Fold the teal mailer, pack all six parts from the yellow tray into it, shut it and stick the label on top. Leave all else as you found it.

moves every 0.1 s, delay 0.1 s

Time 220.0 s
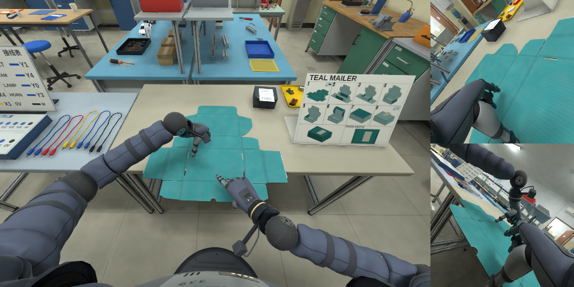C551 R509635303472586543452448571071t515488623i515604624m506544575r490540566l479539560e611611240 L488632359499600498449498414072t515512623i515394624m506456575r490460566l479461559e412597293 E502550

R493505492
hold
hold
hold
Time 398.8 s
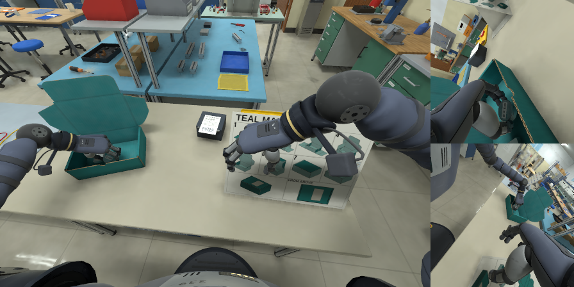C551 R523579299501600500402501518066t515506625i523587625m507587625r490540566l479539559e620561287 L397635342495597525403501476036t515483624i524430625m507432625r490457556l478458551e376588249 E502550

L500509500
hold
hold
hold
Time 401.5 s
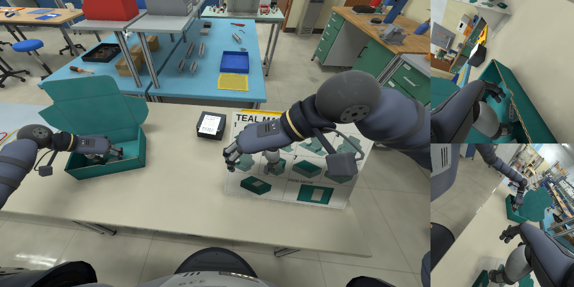C551 R523579299501600500402501518066t515506625i523587625m507587625r490540566l479539559e620561287 L397624341494597525403500476049t515485624i524420626m507422625r490460566l479461558e373583249 E502550

L498449489496500499500
L497452485494500498500
L498471490495500499500
L500491496
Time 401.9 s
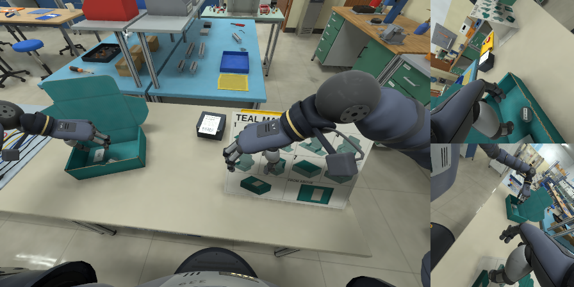C551 R523579299501600500402501518066t515506625i523587625m507587625r490540566l479539559e620561287 L396606337495598520403500476048t515485624i524421625m507422625r490460566l478461559e369574248 E502550

L500500500
hold
hold
hold
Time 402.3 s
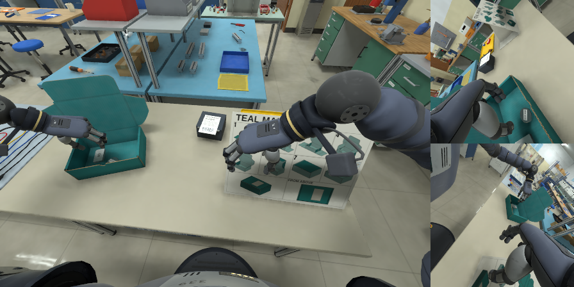C551 R523579299501600500402501518066t515506625i523587625m507587625r490540566l479539559e620561287 L396605336495598519403500476048t515485624i524421625m507422625r490460566l478461559e369574248 E502550

B500500497
B500500490
B500500480
R501500500 B500500470
L502499501 B500500460
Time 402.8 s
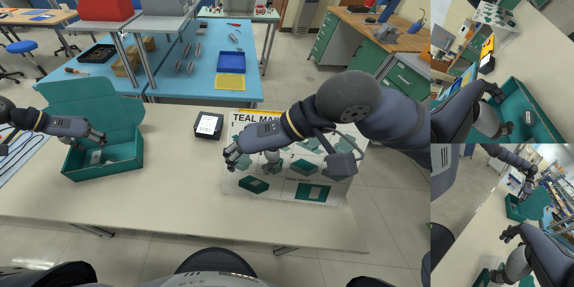C551 R523579299501600500402501518066t515506625i523587625m507587625r490540566l479539559e621561285 L396605336496598519403500476048t515485624i524421625m507422625r490460566l478461559e370574250 E502550

B500500451
R501500500 B500500444
B500500437
L501500500 B500500431
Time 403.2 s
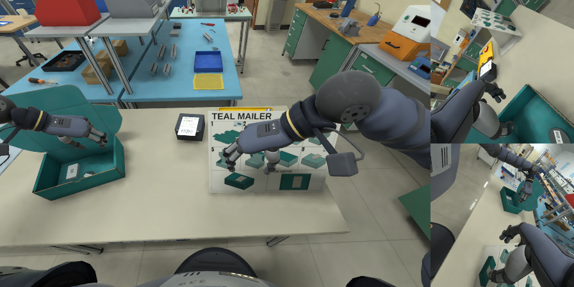C551 R523579299501600500402501518066t515506625i523587625m507587625r490540566l479539559e622560284 L397605337495598519403500476048t515485624i524421625m507422625r490460566l478461559e370574252 E502550

R501500499 B500500426
L501500500 B500500423
B500500420
B500500419
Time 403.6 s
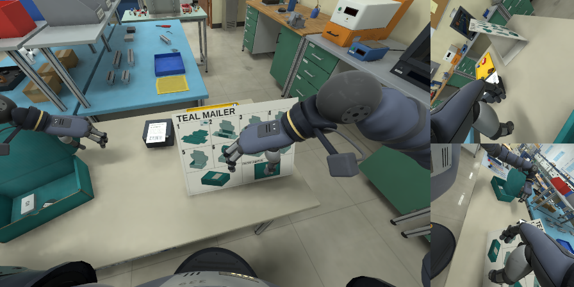C551 R524579299501600500402501518066t515506625i523587625m507587625r490540566l479539559e622561283 L397605337495598518403500476048t515485624i524421625m507422625r490460566l478461559e371574253 E502550

B500500419
B500500420
B500500423
B500500427
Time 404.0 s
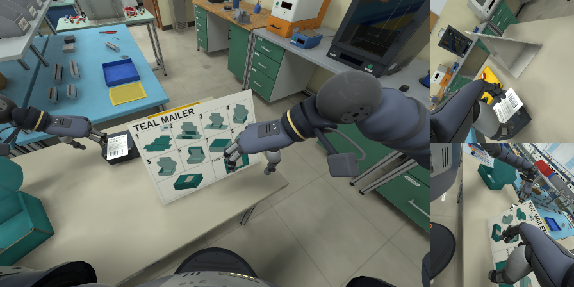C551 R524579299501600500402501518066t515506625i523587625m507587625r490540566l479539559e620561286 L397605337495598518403500476048t515485624i524421625m507422625r490460566l478461559e370574249 E502550

B500500432
B500500438
B500500445
B500500453
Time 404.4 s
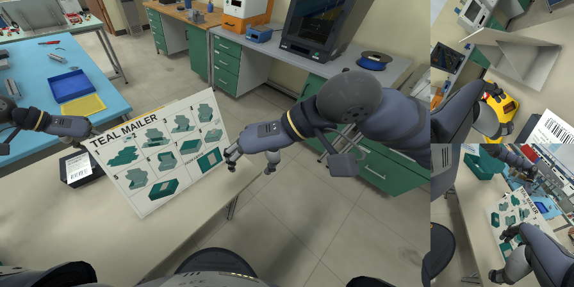C551 R524579299500600500402501518066t515506625i523587625m507587625r490540566l479539559e620561286 L397605337495598518403500476048t515485624i524421625m507422625r490460566l478461559e369574249 E502550

L499500499 B500500462
R499500500 B500500472
B500500482
L499500499 B500500492
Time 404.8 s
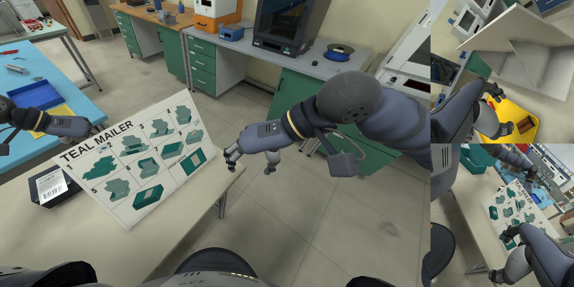C551 R523580299500600500402501518066t515506625i523587625m507587625r490540566l479539559e620561287 L396605336495598518403500476048t515485624i524421625m507422625r490460566l478461559e369574249 E502550

R499499500
hold
hold
hold
